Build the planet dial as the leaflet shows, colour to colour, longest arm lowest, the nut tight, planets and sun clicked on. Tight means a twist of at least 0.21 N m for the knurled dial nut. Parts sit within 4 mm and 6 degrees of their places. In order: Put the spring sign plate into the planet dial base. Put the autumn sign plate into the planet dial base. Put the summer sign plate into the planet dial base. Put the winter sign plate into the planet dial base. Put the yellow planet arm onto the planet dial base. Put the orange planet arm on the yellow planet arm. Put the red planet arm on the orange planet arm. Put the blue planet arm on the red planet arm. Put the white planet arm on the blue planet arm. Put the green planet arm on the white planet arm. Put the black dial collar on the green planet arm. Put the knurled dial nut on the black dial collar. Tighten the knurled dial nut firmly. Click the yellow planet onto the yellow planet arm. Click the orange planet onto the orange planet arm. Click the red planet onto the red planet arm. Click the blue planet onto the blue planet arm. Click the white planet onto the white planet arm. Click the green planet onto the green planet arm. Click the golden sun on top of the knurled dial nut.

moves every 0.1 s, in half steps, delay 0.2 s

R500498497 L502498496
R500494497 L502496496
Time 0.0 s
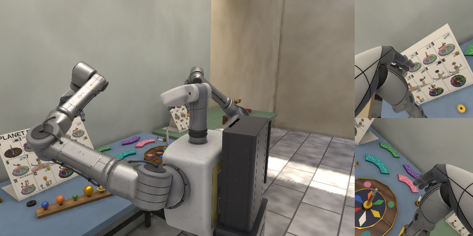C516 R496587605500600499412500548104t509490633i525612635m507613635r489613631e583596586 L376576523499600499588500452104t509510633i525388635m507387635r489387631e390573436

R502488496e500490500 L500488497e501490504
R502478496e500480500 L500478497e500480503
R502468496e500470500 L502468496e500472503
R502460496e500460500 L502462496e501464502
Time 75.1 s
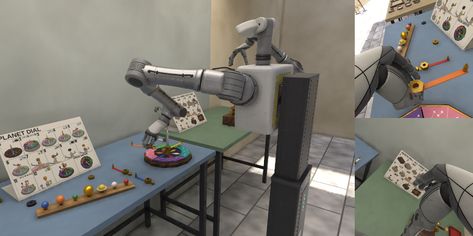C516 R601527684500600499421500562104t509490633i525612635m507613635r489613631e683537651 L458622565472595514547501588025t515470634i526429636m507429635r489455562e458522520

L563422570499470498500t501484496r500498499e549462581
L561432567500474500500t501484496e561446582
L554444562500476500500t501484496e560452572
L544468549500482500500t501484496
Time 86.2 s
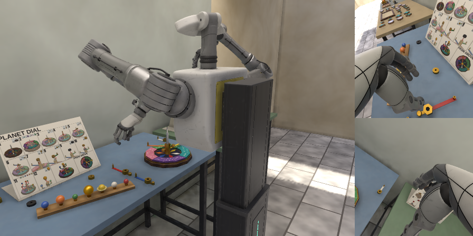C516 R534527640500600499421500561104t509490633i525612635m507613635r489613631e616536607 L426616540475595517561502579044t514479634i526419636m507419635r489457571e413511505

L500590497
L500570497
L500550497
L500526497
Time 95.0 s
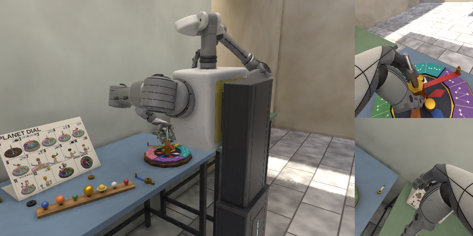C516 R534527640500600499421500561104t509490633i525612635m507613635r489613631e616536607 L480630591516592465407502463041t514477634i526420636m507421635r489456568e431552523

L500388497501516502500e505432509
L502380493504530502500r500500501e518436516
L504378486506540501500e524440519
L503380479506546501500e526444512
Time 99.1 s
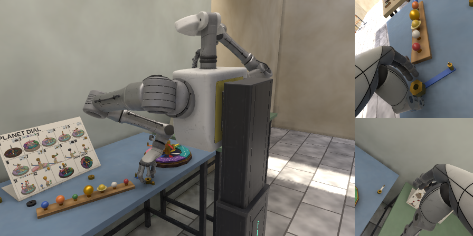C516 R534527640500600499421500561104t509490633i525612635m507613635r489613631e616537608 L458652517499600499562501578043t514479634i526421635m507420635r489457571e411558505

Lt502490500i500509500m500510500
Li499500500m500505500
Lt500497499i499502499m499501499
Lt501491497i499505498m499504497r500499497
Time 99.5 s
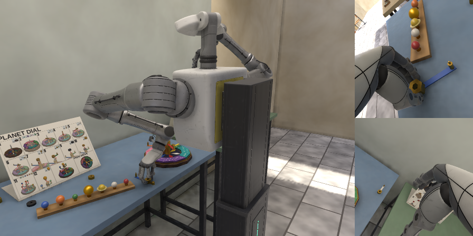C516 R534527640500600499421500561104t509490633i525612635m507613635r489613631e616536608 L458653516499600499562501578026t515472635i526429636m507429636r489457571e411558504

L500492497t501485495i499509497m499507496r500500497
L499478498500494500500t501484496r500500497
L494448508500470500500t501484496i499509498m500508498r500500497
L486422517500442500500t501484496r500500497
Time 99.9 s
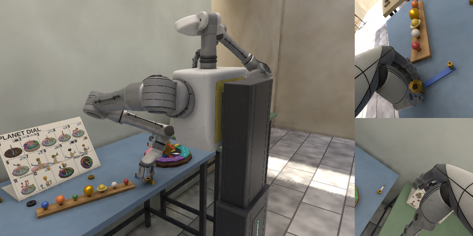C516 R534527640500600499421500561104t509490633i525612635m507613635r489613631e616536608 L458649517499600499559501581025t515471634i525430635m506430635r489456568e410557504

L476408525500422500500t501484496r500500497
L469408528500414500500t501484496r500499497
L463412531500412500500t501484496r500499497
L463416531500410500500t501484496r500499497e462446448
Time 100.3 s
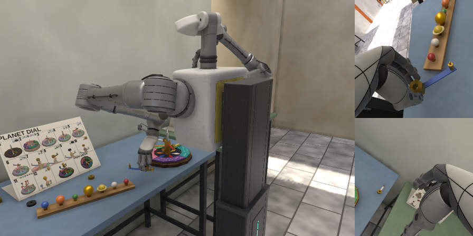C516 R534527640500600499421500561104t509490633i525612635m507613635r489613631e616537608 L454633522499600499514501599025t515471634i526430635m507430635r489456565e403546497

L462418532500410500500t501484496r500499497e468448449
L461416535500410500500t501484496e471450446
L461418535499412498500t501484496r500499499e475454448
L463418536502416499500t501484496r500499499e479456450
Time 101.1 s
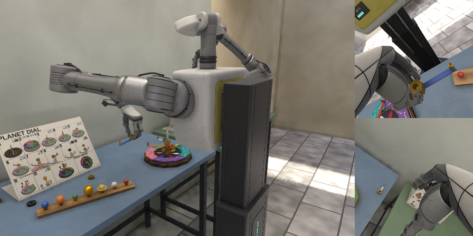C516 R534527640500600499421500561104t509490633i525612635m507613635r489613631e616537608 L439600537500600499412501547025t515471634i526430635m507430635r489454560e391525475

L488474510502480499500t500484495
L496492501500492500500t500483495
L500498497t500484495
Lt500484496
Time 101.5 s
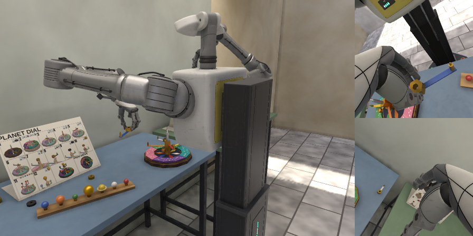C516 R534527640500600499421500561104t509490633i525612635m507613635r489613631e616537608 L436594540501600499405501530025t515471634i526430635m507430635r489454560e390522471

Lt500484496 B500500499
Lt500484496 B501495491
Lt500484496 B502487475
Lt500484496 B503478459
Lt500484496 B504471446
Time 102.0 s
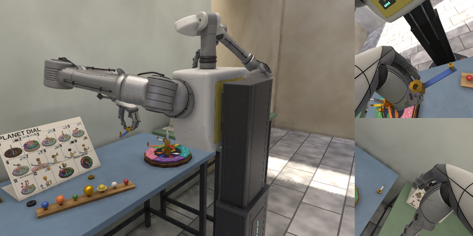C516 R537527640500600500422500563104t509490633i525612635m507613635r489613631e622537607 L437594543501600500405501532025t515471634i526430635m507430635r489454560e392522478

Lt500484496 B504467438
Lt500484496 B504465434
Lt500484496 B504467437
Lt500484496 B504471445
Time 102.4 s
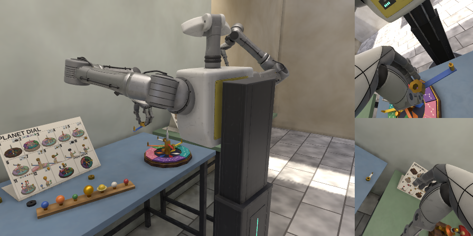C516 R572528650500600499434500575104t509490633i525612635m507613635r489613631e651537601 L458594570501600499412501547025t515471634i526430635m507430635r489454560e402522515

Lt500484496m500507497 B503478458
Lt500484496 B502487474
Lt500484496
Lt500483495
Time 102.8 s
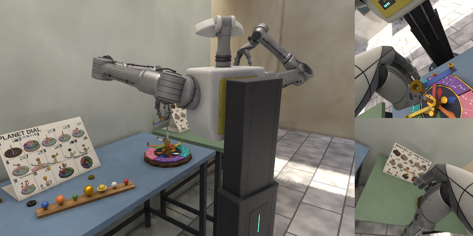C516 R604528652499600499445500584104t509490633i525612635m507613635r489613631e671537593 L479594589500600499420501560025t515471634i526430635m507430635r489454560e413522539

Lt500483495
Lt500483495
Lt499484496
Lt499484496
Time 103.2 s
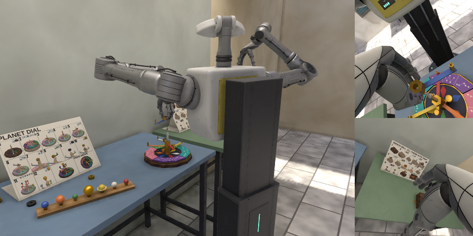C516 R604527651500600500446500584104t509490633i525612635m507613635r489613631e672537593 L479594589501600499420501560025t515471634i526430635m507430635r489454560e413522540

Lt499484496
Lt499484495
Lt499483495
Lt499483495
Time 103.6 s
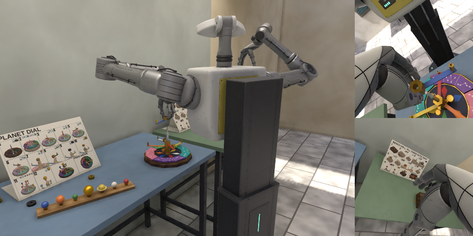C516 R605527652499600499446500584104t509490633i525612635m507613635r489613631e672537593 L480594590500600499420501561025t515471634i526430635m507430635r489454560e413522540

L503508497t499484496
L510532497t499484496
L512546495502502499500t499484496
L505534496t499484495
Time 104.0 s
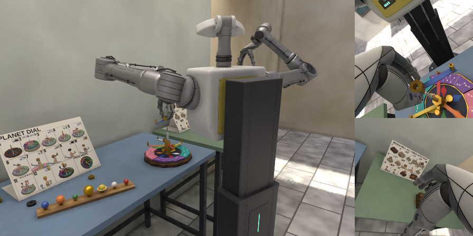C516 R605527651500600500446500584104t509490633i525612635m507613635r489613631e672537593 L480596590500600499420501560025t515471634i526430635m507430635r489454560e414524541

L499514496t499483495i499508498
L497502497500500500500t499483495
L499500496t499484496
Lt499484496
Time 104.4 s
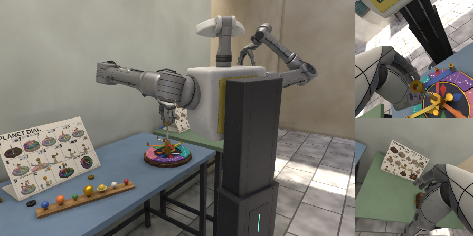C516 R605527651500600500446500584104t509490633i525612635m507613635r489613631e672537593 L481602590501600499421501561025t515471634i526430635m507430635r489454560e414528541

Lt499484496
Lt499484496
Lt499484496
Lt499484496
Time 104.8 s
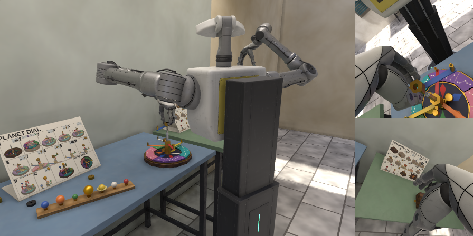C516 R605527651500600499446500584104t509490633i525612635m507613635r489613631e672537593 L481602590501600499421501561025t515471634i526430635m507430635r489454560e414528541

L500498497495500504500t499484496
L502498499492500506500t499484496
L501498502492500506500t499484496e519496523
L500500500492500506500t499484496e518496522
L500506497t499484495e512502514
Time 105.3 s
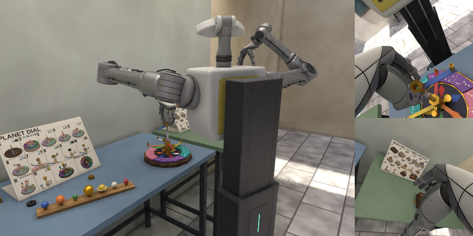C516 R605527651500600500446500584104t509490633i525612635m507613635r489613631e672537593 L481603590498600495421501561025t515471634i526430635m507430635r489454560e416527544

L499514496t499484495e505508506
L499520496t499484496
L500524497t499484496
L500528497t499484496
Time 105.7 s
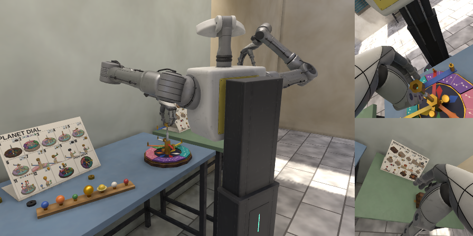C516 R605527651500600500446500584104t509490633i525612635m507613635r489613631e672537593 L481605590496600492421501561025t515471634i526430635m507430635r489454560e417528545

L500528497t499484496
L500528497t499484496
L500528497t499484496
L499532498t499484496e506518508
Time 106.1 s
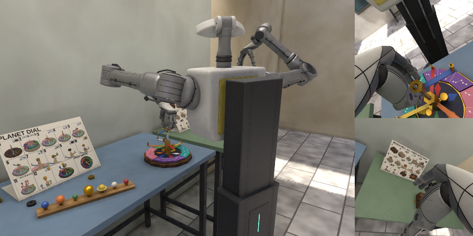C516 R605527651500600500446500584104t509490633i525612635m507613635r489613631e672537593 L481612590496600492421502561025t515471634i526430635m507430635r489454560e417533546

L499536498t499483496e507520512
L500540497t499483496e505524509
L500538497t499484495
L499528496t499484495
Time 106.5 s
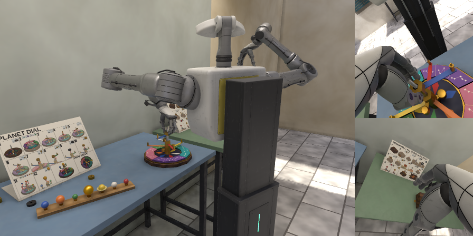C516 R605527651500600500446500584104t509490633i525612635m507613635r489613631e672537593 L481619590496600492421502561025t515471634i526430636m507430635r489454560e418537547

L499518496t499484495
L499510496t499484496
L500506497t499484496
Lt499484496
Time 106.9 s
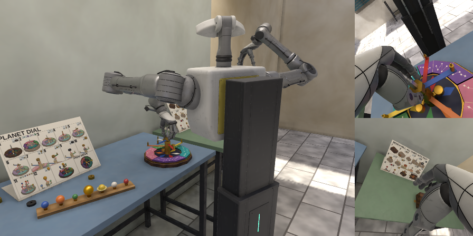C516 R605527651500600499446500584104t509490633i525612635m507613635r489613631e672537593 L481625590496600492421502561025t515471634i526430636m507430635r489454560e419541548

Lt499484496
Lt499483496
Lt499483496
Lt499490498i499505499m500504499
Lt500498500i500501500m500501500
Lt500501500i500499500m500499500
hold
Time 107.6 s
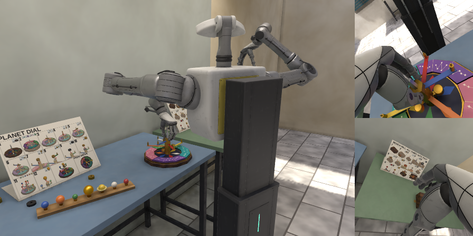C516 R605527651500600500446500584104t509490633i525612635m507613635r489613631e672537593 L481626590496600493421501561029t515473634i526428636m507428635r489454560e419541548

Lt500501500i500499500m500499500
Li500499500m500499500
Lt499504500i500496500m500496500
Lt499506500i500493500m500493500r500502504
Lt499505500r500503507
Lt500502500r500503507
Lr500501506
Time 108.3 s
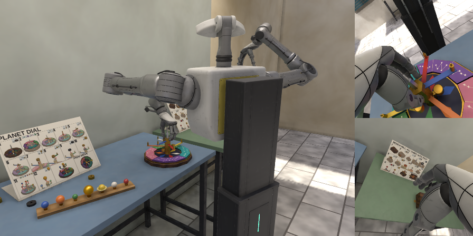C516 R605527651500600500446500584104t509490633i525612635m507613635r489613631e672537593 L481626590496600492421501561040t514478634i526422636m507422635r489456563e419541548

Lr500500505
L501486502t500501500i500499500m499499500
L509454514i500498500m499498500
L519436539500498500500e526470528
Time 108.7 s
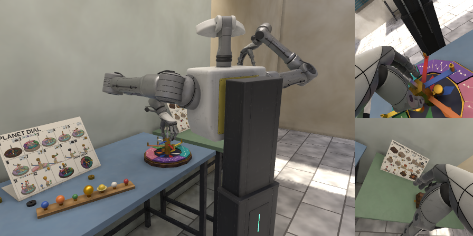C516 R605527651500600500446500584104t509490633i525612635m507613635r489613631e672537593 L481625590496600492421501561041t514478634i526421636m507421635r489457571e419541548

L532454572502490499500m500499500e547482547
L539482600502474499500e559508552
L532502614502450499500e551522543
L519516617504430499500e536522527
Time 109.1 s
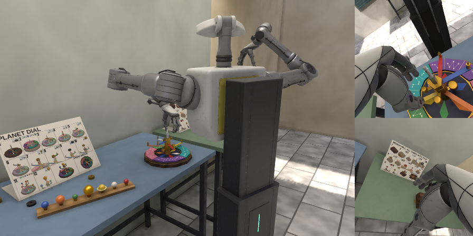C516 R605527651500600500446500584104t509490633i525612635m507613635r489613631e672537593 L488616608498600492413502550044t514479634i526419636m507419636r489457571e427537556

L505526613507418499500e525518518
L491532609509414498500e516520513
L477536607510412499500e513518510
L466542603510412502500e512516508
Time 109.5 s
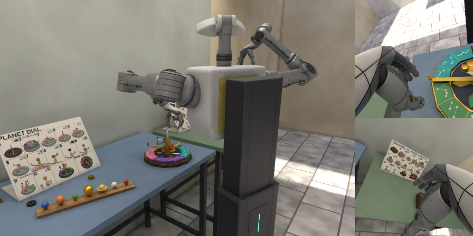C516 R605527651500600500446500584104t509490633i525612635m507613635r489613631e672537593 L489621631502600494400502500044t514479634i526419636m507419636r489457571e433541561

L454542595510416502500e516504510
L447548580508424504500e522508513
L446546566508436504500e528508518
L452546548507448502500
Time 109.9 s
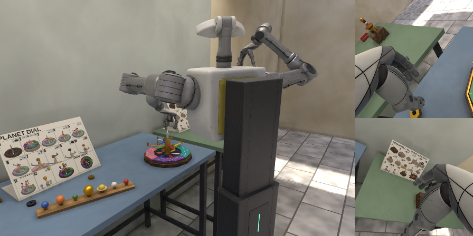C516 R605527651500600500446500584104t509490633i525612635m507613635r489613631e672537593 L479632654502600498421500438044t514479634i526419636m507419636r489457571e437543563

L467542530507462502500
L482534515505476503500
L493518504
hold
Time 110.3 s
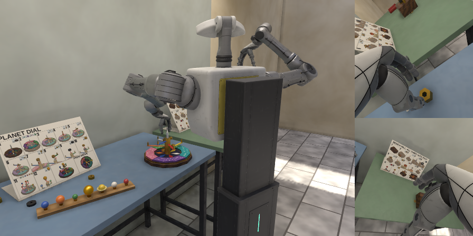C516 R605527651500600500446500584104t509490633i525612635m507613635r489613631e672537593 L473640660501600501438501422044t514479634i526419636m507419636r489457571e442545566

hold
hold
L499518496500498500500
L497538497
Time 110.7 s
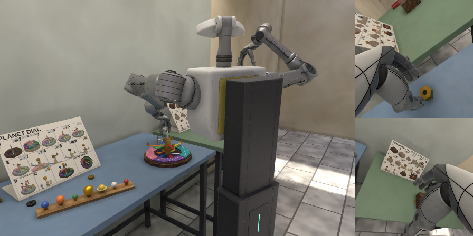C516 R605527651500600500446500584104t509490633i525612635m507613635r489613631e672537593 L473641661500600502438502421044t514479634i526419636m507419636r489457571e442545566

L500546497
L500542497
L499532496
L499520496t500497500i500503500m500502500
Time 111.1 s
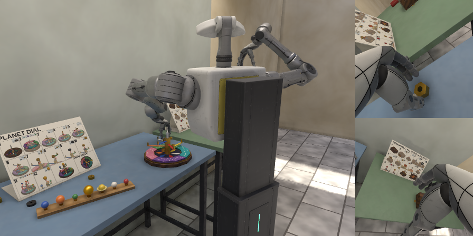C516 R605527652500600500446500584104t509490633i525612635m507613635r489613631e672537593 L473649661500600501439501421044t514479634i526419636m507419636r489457571e444554566

L497510497t501494500i500507500m500506500
L499504498t502491500i500510500m500509500
Lt502489500i500511500m500511500
L502498496t501495500i500507500m500506500
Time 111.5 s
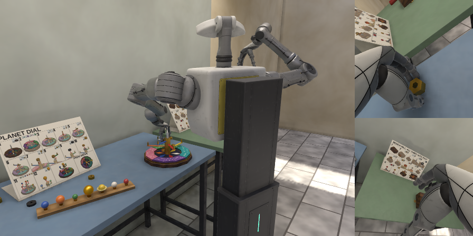C516 R605527651500600500446500584104t509490633i525612635m507613635r489613631e672537593 L472653661500600501439501421033t515474634i526425636m507424636r489457571e446558566

Lt500500499i499503499m500501499
Lt501493498i499505498m500503498r500500499
Lt501485496i498507498m500505498r500500497
Lt502480495i499509498m500507498
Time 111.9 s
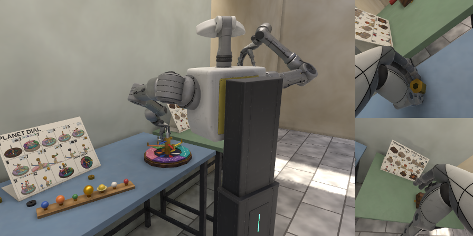C516 R605527651500600500446500584104t509490633i525612635m507613635r489613631e672537593 L472653661500600502439501421027t515472634i526429636m507429635r489457571e446558566

L502496496t502481495r500500497
Lt502482495i499510497m500508497r500500497
L502496496t501483495i498511497r500500497
Lt501483495r500500497
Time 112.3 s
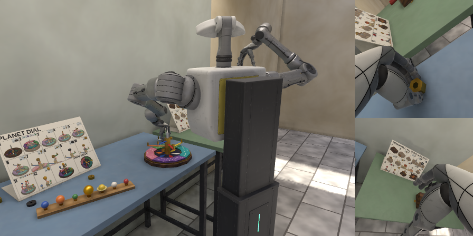C516 R605527651500600500446500584104t509490633i525612635m507613635r489613631e672537593 L473653661500600502439501421024t515470634i527429636m507429635r489457567e446558566

Lt501483495r500499497
Lt501483495m500505498r500499497
L499490496t501483495r500499497e505498503
L499482496t501483495r500499498e504488505
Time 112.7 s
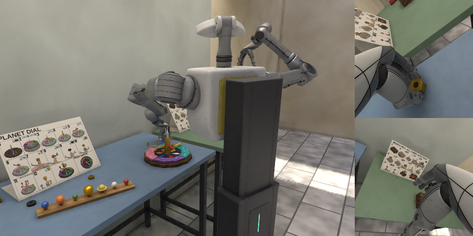C516 R605527651500600500446500584104t509490633i525612635m507613635r489613631e672537593 L473653661500600502439501421023t515469634i526429636m507431635r489456563e446557566

L502462483500516500500t501483495r500499498e485484494
L506430461500546500500t501484495r500498499e460484484
L507410437500570500500t501484495e448482475
L506406420499586498500t501484495e457488476
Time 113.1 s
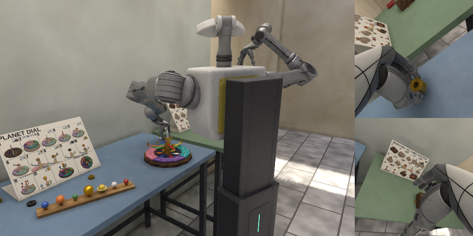C516 R605527652499600499446500584104t509490633i525612635m507613635r489613631e672537593 L474645657500600502428501431023t515469634i526429636m507431635r489454561e441553564

L508414413499594498500t501484495e474488485
L508422413499596498500t501484496e491482495
L509426414496596498500t501484496e505482506
L511430413496594498500t501484496e510478512
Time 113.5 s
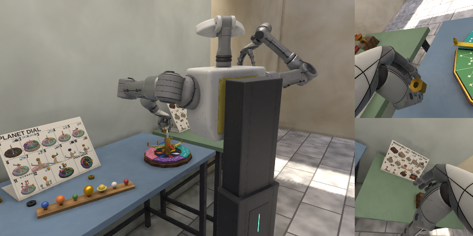C516 R605527651500600500446500584104t509490633i525612635m507613635r489613631e672537593 L475628640501600503401501490023t515469634i526429636m507431635r489453560e432547559

L511432413496594498500t501483495i498512496e510472509
L510432411496596501500t501484495e510466509
L510436406496596501500t501484495e506464508
L509436401496596501500t501483496i498511497m500505499e503460503
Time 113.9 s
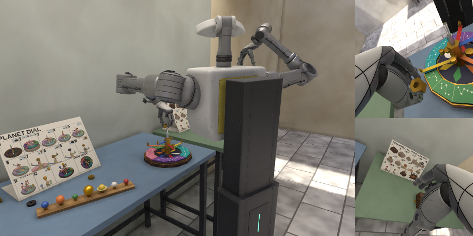C516 R605527651500600499446500584104t509490633i525612635m507613635r489613631e672537593 L478613621502600501417501556023t515469634i527430636m507431634r489453560e431541559

L508440400496592501500t501483495e496462495
L508448400497586503500t501483496e492464491
L508464410497572503500t501484495e492472491
L507488427496556501500t501484495e497486497
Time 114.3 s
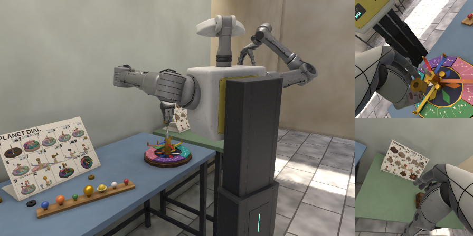C516 R605527651500600499446500584104t509490633i525612635m507613635r489613631e672537593 L480601600501600500470500595023t515469634i527429636m507431635r489453560e428532557

L503506451497538500500t501484495e505482503
L502512475497518500500t501484496e512482508
L501508492t501484496e512488508
Lt501484496e508498506
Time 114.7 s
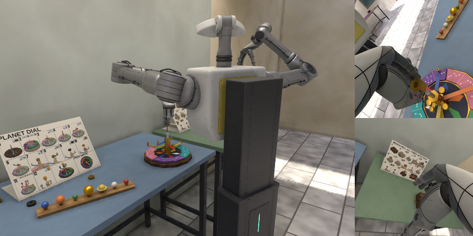C516 R605527651500600500446500584104t509490633i525612635m507613635r489613631e672537593 L480601590500600499499501600023t515469634i527429636m507431635r489453560e428527556

L500500497t501484495
Lt501484495
Lt501484495
Lt501484496
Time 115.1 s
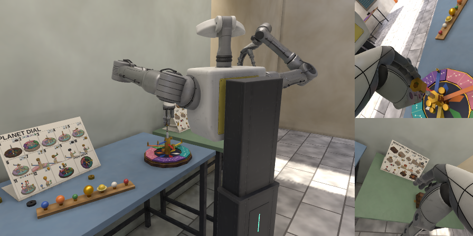C516 R605527651500600500446500584104t509490633i525612635m507613635r489613631e672537593 L481602590500600498499502600023t515469634i527429636m507431635r489453560e428527556

Lt501484496
Lt501484496
Lt501484495
Lt501484495
